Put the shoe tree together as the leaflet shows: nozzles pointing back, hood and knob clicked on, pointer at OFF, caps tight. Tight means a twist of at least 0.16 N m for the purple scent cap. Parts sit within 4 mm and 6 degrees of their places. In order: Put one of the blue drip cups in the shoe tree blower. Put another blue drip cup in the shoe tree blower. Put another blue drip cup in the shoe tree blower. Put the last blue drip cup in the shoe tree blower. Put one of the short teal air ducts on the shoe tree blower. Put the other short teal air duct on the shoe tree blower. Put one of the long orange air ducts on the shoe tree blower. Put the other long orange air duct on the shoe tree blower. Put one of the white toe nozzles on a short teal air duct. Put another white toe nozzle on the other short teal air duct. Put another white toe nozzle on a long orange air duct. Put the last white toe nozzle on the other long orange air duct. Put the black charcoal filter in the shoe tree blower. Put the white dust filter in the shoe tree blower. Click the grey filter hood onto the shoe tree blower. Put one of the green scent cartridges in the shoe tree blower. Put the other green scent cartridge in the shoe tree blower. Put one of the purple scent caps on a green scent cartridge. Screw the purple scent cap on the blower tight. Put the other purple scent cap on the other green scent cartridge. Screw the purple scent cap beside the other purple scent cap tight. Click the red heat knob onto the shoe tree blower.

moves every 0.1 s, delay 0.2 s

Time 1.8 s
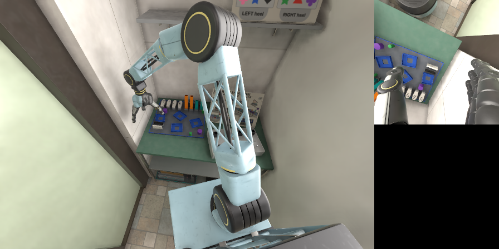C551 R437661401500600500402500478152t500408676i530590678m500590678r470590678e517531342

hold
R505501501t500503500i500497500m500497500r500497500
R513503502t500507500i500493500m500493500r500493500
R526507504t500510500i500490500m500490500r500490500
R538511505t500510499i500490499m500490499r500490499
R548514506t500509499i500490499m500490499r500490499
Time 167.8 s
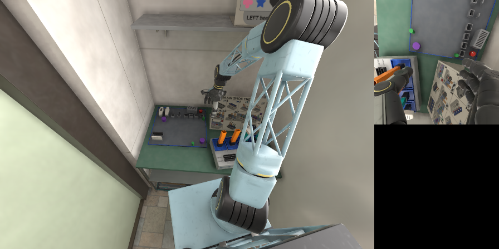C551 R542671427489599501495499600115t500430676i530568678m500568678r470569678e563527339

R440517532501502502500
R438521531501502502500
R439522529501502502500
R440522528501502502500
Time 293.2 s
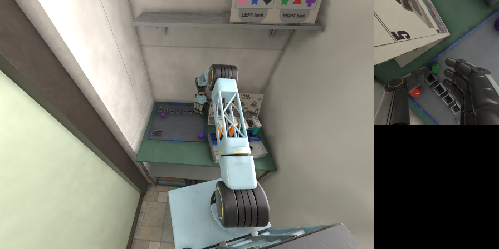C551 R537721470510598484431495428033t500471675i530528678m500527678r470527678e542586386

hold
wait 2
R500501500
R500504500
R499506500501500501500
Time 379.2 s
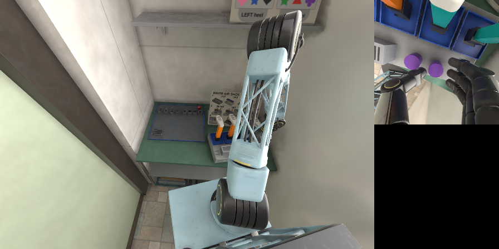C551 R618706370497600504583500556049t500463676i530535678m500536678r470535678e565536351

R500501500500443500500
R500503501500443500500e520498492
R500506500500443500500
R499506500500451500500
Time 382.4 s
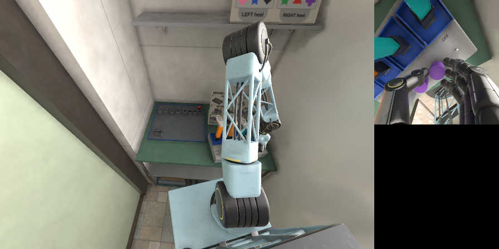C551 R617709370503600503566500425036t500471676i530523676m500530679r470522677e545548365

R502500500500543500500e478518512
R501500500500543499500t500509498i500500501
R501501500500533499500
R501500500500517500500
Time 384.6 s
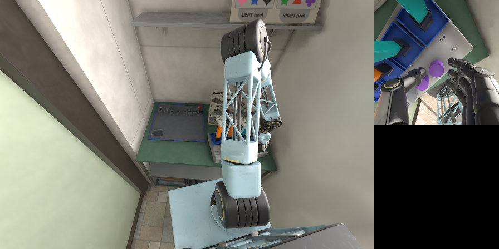C551 R618706370503600504583500445051t500463676i530535678m500537678r470534678e550542359

R501499500500452501500
R501499500500451501500e523492487
R501500500500449500500
R500500500500447500500
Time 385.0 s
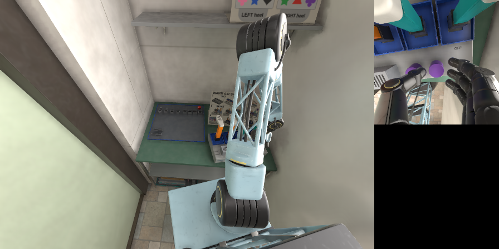C551 R618706370499600505600500508050t500463676i530535678m500536678r470535678e560538354

R501500500500446500500
R501500500500444501500
R500501501500443501500e520496490
R500502501500443500500
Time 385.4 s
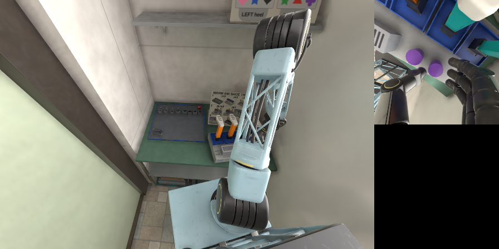C551 R618706370497600503567500574050t500463676i530535678m500536678r470535678e569535348

R499505501500443500500
R500506500500443500500
R501505500500455500500
R500503500500477500500
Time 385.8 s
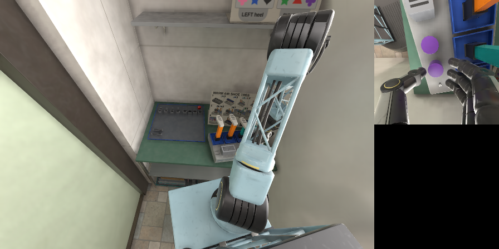C551 R618707371495600499493500600050t500463676i530535678m500536678r470535678e577535345

hold
hold
hold
Rt500502500i500498500m500498500r500499500
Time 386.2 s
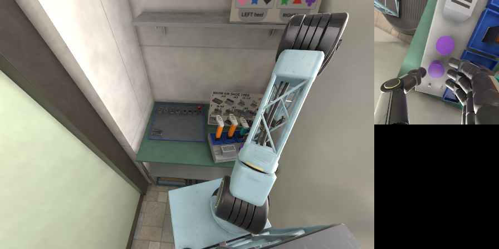C551 R618708371496600498463500593050t500463676i530535678m500536678r470535678e579535344

R499501499t500505500i500495500m500494500r500496500
R499502499t500505500
R499502499t500505500i500495500m500495500r500496500
R499500500500504500500t500505500i500495500m500495500r500496500
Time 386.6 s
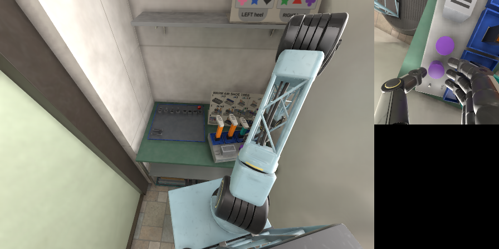C551 R618709370496600498463500593042t500466676i530532678m500532678r470532678e579535344

R499500500500510500500t500501500i500495500m500495500r500496500
R499500500500528500500m500500499r500496500
R499500499500545500500t500506499i500499500m500497499r500499500e486503510
R499500499500554500500t500514496i500496499m500493498r500496499
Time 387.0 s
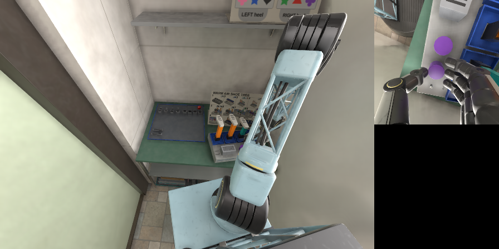C551 R618709370495600499480500598039t500467676i530526678m500529679r470528678e578535345

R499500500500556500500t500521493i500492497m500489497r500493498
R499500500500556500500t500519494i500493498
R499499501500556500500t500516495m500487497e478505512
R500500502500555500500t500513496i500499500r500499500
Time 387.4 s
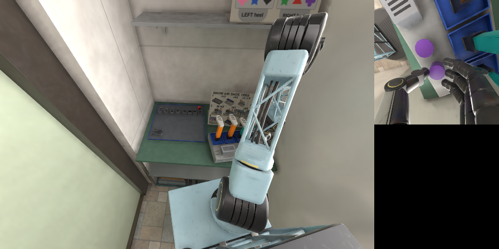C551 R617709370496600502554501584036t500472675i530520676m500531678r470522676e571537350

R500500502500554499500t500510497i500502501m500489498r500501501
R501500502500553499500t500508498m500490498r500502501e475508514
R501500501500552499500t500507498i500503501m500491498r500503501
R501500501500550500500t500506498
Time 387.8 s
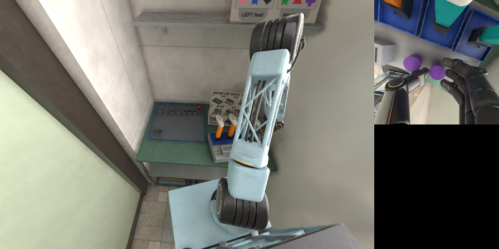C551 R617709370499600504597500523036t500472676i530520676m500531679r470522677e562539355

R501500501500548500500i500502500r500502500
R501500501500546500500t500506498e475513514
R500500500500546499500t500507498m500490498
R500500500500545499500t500509498
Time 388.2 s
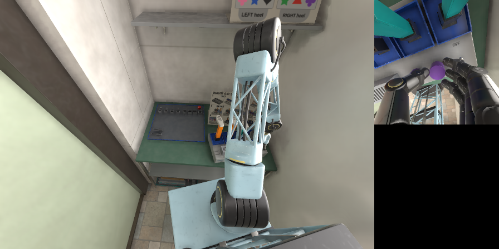C551 R617709370501600504590501456037t500471676i530522677m500531678r470524677e553544360

R500500500500544500500i500499500m500489498r500499500
R501500500500543500500e477516514
R500500500500544500500t500509497
R500500500500543500500
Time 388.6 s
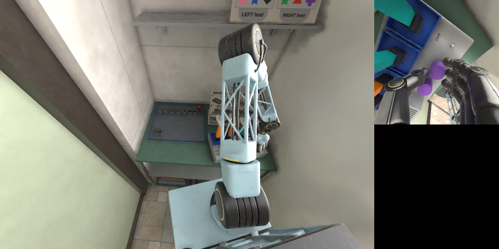C551 R618709370504600503547501412036t500471676i530522677m500531679r470524677e543549365

R501500500500543500500t500508498m500491498
R501500500500533500500t500507498r500501500e482515510
Ri500501500m500490497
R500500500499504500500t500506499m500491498
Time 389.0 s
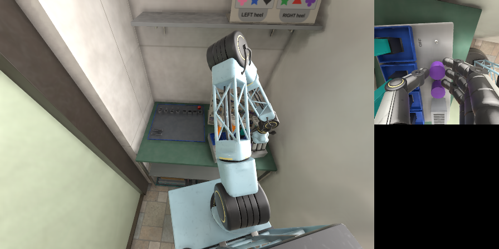C551 R618709371505600500492501400036t500471676i530522677m500531679r470523677e536555370

hold
R500500500500500500500m500490497
hold
Rt500506498m500491498
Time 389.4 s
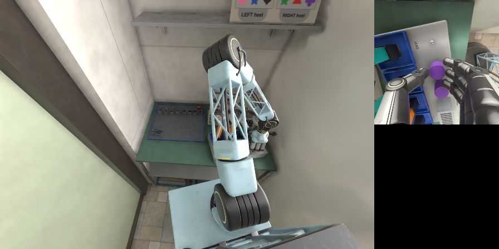C551 R618709371505600499489500401037t500471676i530523677m500531679r470524677e535557370

Rt500504499m500494499
R499499500t500501500m500498500
Rt500499500m500501500
R499498499i500501500r500501500
R500498499500496500500t500499500i500502500r500502500
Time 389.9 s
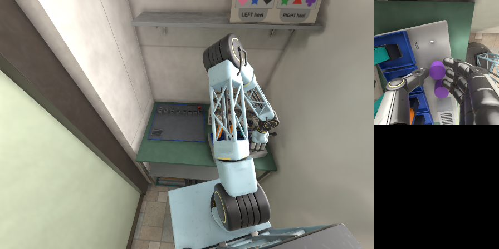C551 R618709371505600500489500401038t500471676i530523677m500532679r470524677e534556370

R500499499500482500500t500499500i500502500m500501500r500502500
R500501500500467500500t500497500i500504500m500503500r500504500
R500502500500460500500t500493500i500509501m500506500r500508501
R500501500500458500500t500493499i500509501m500504499r500508501
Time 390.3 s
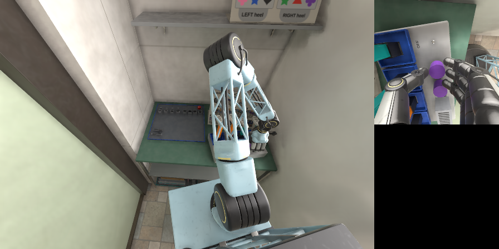C551 R618708370505600500505500400040t500469676i530524677m500533679r470526677e538553368

R500500499500457500500i500507501m500501499r500506501e521486489
R501500499500456500500m500499499
R500501499500457500500t500499500i500502500r500502500
R501502500500457500500m500499500
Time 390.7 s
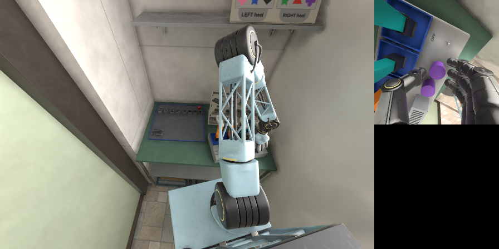C551 R618709370504600503560500420051t500462676i530533678m500537678r470534678e546547364

R501501500500463500500i500501500
R500500500500479500500
R500500500500493500500
hold
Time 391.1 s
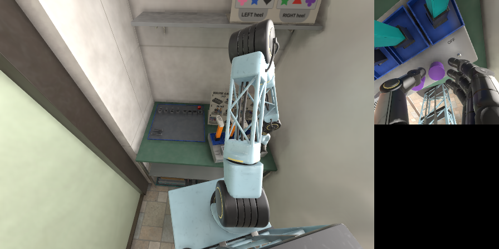C551 R618710370502600504593500463051t500462676i530535678m500536678r470535678e554543360

R500500500t500501500
Ri500499500m500499500r500499500
R499500500t500504500i500496500m500495500r500496500
R499502501t500507500i500493500m500492500r500492500e499503503
